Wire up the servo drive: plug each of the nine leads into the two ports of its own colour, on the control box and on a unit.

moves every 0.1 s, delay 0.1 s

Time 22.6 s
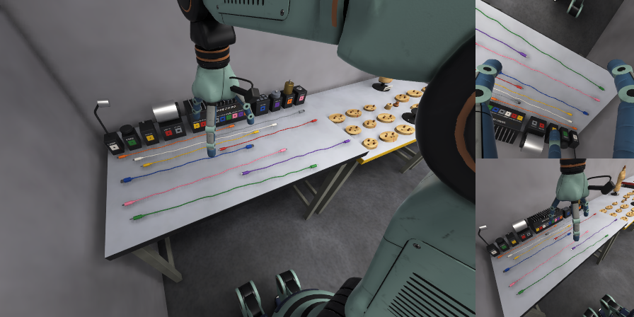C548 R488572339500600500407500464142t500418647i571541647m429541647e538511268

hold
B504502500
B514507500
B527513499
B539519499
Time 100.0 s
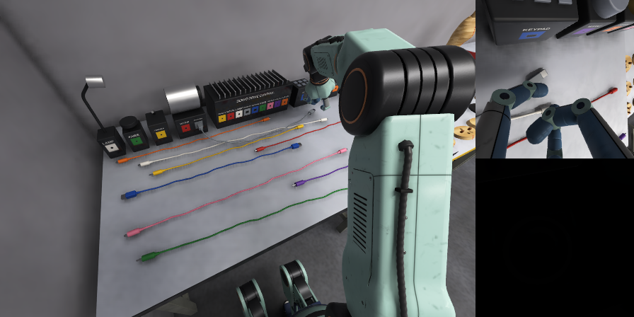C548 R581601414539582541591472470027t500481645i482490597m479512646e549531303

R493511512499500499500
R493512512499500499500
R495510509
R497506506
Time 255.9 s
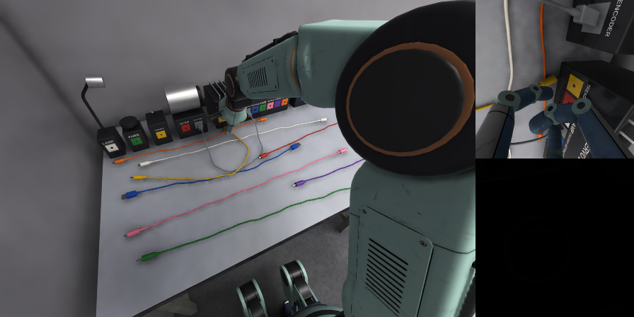C548 R491603385480584550504449586021t500489643i481489608m481511647e535517280

R504500499495515508500t500501498i500500496
R503501500496515508500t500501498i500500496
R502501500496515509500t500502498i500500496
R502501499495515509500i500500496
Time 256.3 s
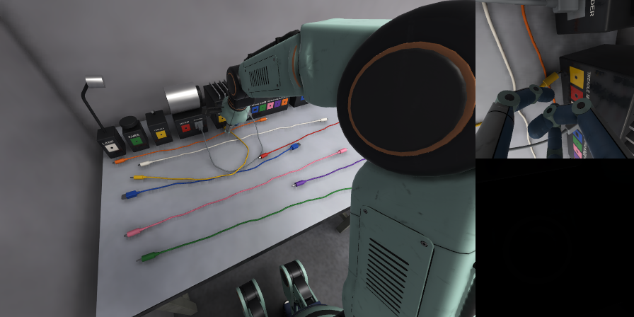C548 R493604385481585549530457585020t500491640i481489603m481511647e536517280

R502500500495515508500i500500496
R502500501496515508500i501500496
R501501501496516508500i501500496
R500502500496514508500
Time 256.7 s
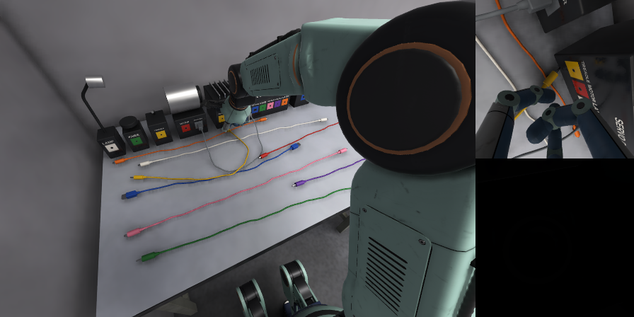C548 R493604385481586548554469578019t500492639i481489598m481511647e536517280

R500503500497502505500
R501504501498490502500
R501505501500484500500
R500507502500483500500
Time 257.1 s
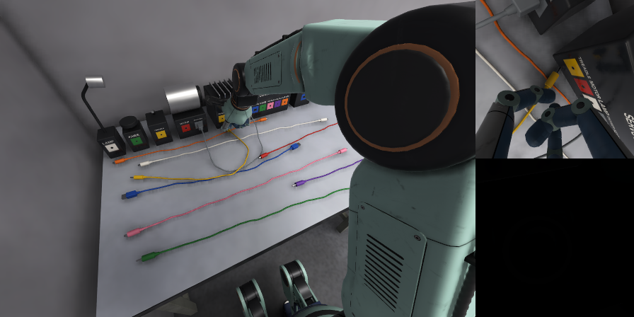C548 R494605385476586544560477577018t500492639i482489595m481511647e536518281

R499507502500486500500
R499506502500489500500
R499504501500492500500
R499502501500495500500
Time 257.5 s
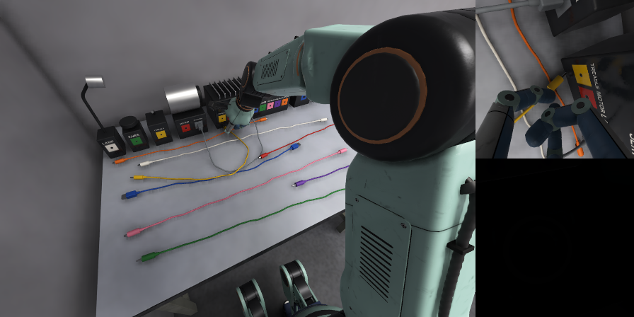C548 R493608385468586539542477588018t500492639i482489595m481511647e536519285

hold
hold
hold
Rt500494500i503502509m505497500
hold
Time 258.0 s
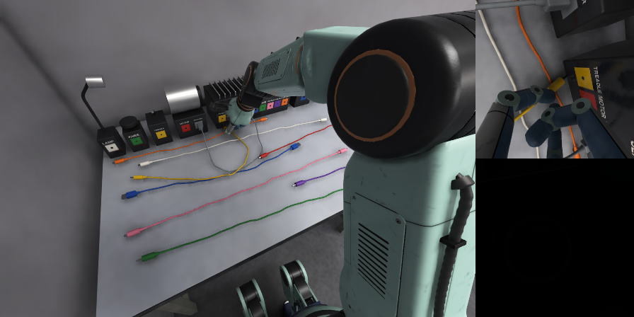C548 R493608386466586537538477589018t500492639i482489596m481511647e536520286

Rt500496500i503502509
Ri504503509
Ri504503509
Ri505503509
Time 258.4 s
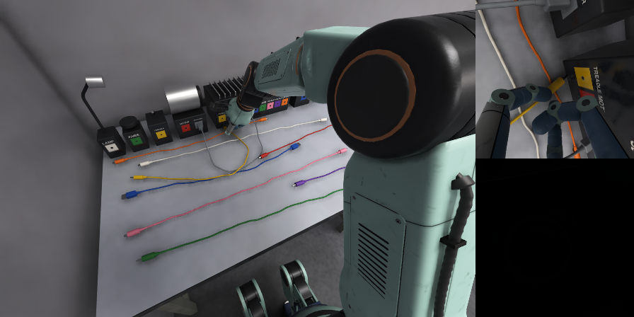C548 R493608386466586537538477589015t500487639i486492608m485509647e536520286

Ri505503508
Ri506503508
Ri506503508
Ri506504508
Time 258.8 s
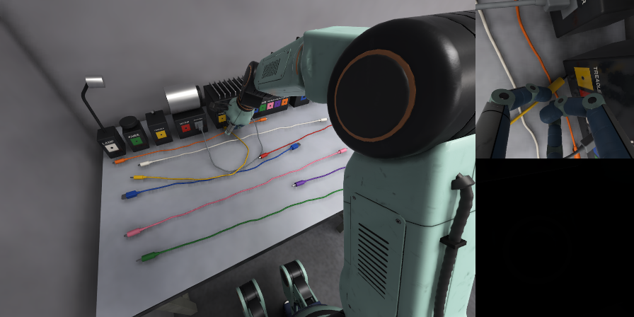C548 R493608386466586537538477589010t500487639i492496618m485509647e536520286

Ri507504508
Ri507504507
Ri508504507
R499501500501500501500i506503506
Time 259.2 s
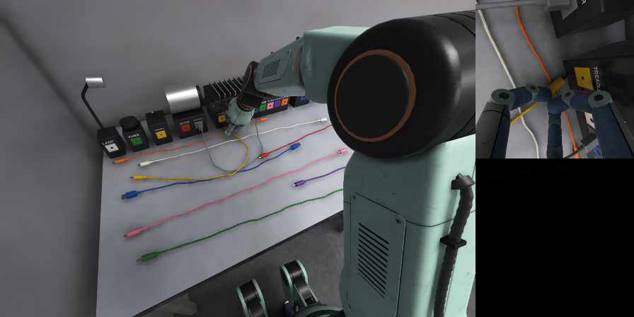C548 R493608386466586537538477589004t500487639i500500627m485509647e536520286

Ri504502505
R499500500502499501500i503502504
R500500499503499502500i502502504
R501500498504500503500i502502504
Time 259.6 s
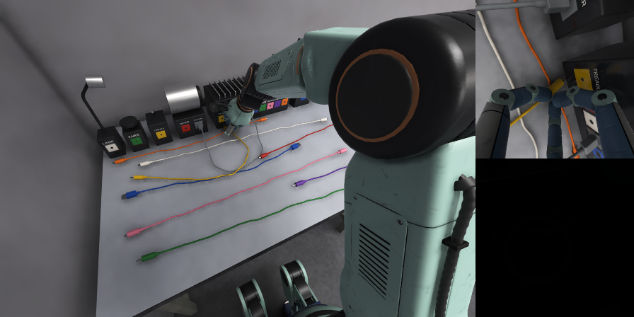C548 R492609386464585539538475589008t500487639i505503633m485509647e536519285

R501500498505500504500t500499501i502501503
R500501498505499504500t500498502i503501503
R500501498505500503500t500497504i503501503
R500501498504500503500t500496504i503501503
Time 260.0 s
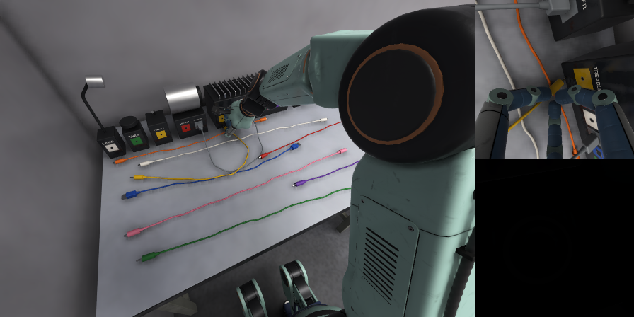C548 R492609385460580545539471587011t500486641i508505637m485509647e538518283

R500500499503500502500t500496504i502501503
R501500499502500501500t500496503i502501503
R500500499502500501500t500496503i502501503
Ri502502503
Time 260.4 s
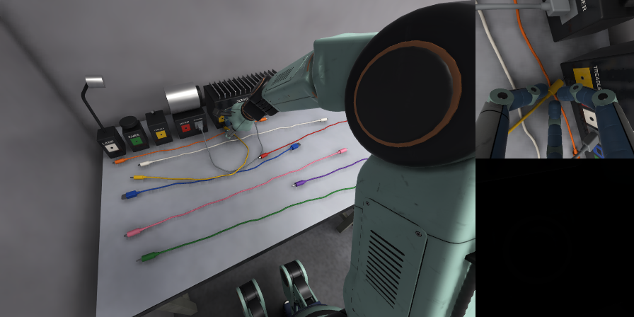C548 R493609384458577548540468586017t500481645i511506641m485509647e538517281

Ri503502503
Ri503502503
Ri503502503
hold
R500501500
R500502501
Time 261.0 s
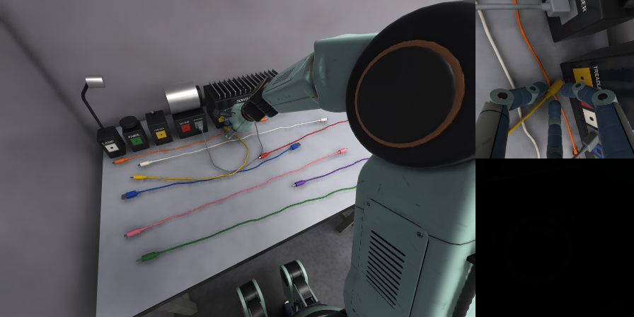C548 R493609384457576549540467586022t500479647i516509646m485509647e538517281

R501503501
R502505500499500500500
R501505500
R501504500
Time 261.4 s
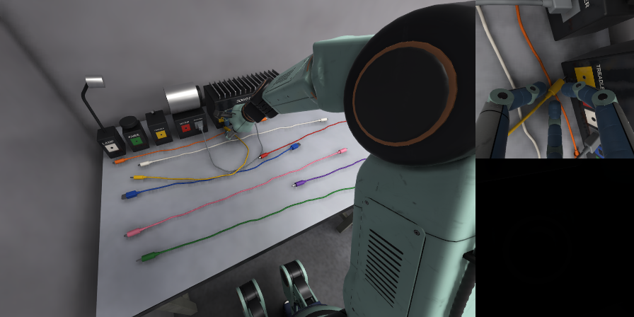C548 R493610385457576548540468586022t500479647i516510646m485509647e538517282

R501503500
hold
hold
hold
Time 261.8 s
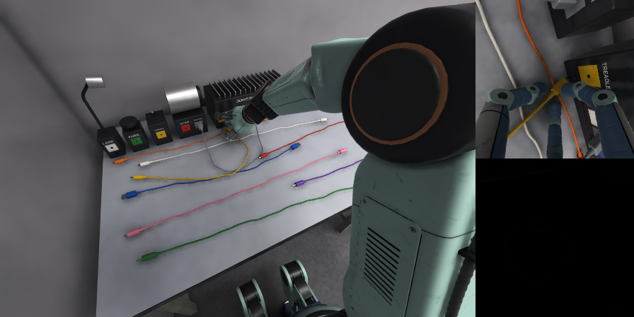C548 R493611385457577548540468586022t500479647i516510646m485509647e538518283

R500500501
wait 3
Rt500508500m504497500
hold
Rt500508499m504498500
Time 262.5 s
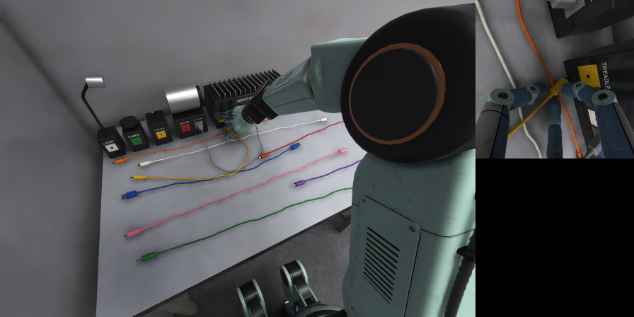C548 R493611385457577548540468586021t500480647i516510646m486508647e538518283

hold
Rt500502500
hold
hold
